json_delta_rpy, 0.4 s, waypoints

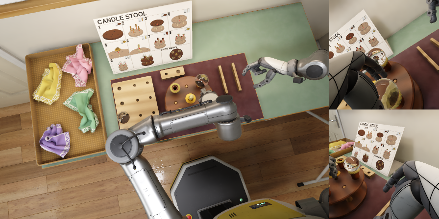R 589 -220 202, -20 54 -82, 94 34 0, 35, tips 13 16 134, 17 86 136, 7 47 80, -11 43 71. L 535 -17 186, 0 0 -100, -100 0 0, 71, tips 11 -7 134, 26 -94 135, 7 -95 135, -11 -43 71. Base. Camera 423 217 1087, 17 -6 -98, -30 -95 0

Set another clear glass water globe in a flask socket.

{"right": {"position": {"x": -0.1, "y": -0.1, "z": 0.1}, "thumb": {"thumb_x": 0.0, "thumb_y": -0.3, "thumb_z": 0.0}, "index": {"index_x": 0.0, "index_y": 0.5, "index_z": 0.0}, "middle": {"middle_x": 0.0, "middle_y": 0.0, "middle_z": -0.4}, "ring": {"ring_x": 0.0, "ring_y": 0.1, "ring_z": -0.1}}, "left": {"position": {"x": 0.0, "y": 1.5, "z": 35.8}, "thumb": {"thumb_x": 0.0, "thumb_y": 0.5, "thumb_z": 0.0}, "index": {"index_x": 0.0, "index_y": -0.2, "index_z": 0.0}, "middle": {"middle_x": 0.0, "middle_y": -0.2, "middle_z": 0.0}, "ring": {"ring_x": 0.0, "ring_y": 0.3, "ring_z": -0.5}}}
